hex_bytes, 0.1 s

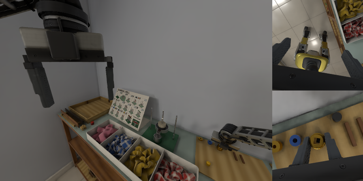R 536 510 444, 33 87 37, 74 1 -67, 30. L -118 73 184, 0 100 0, 96 0 29, 110. Base. Camera 1388, 0 30 95, 100 0 0

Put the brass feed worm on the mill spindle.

800800800800800800FFF800800800800800800000800800800
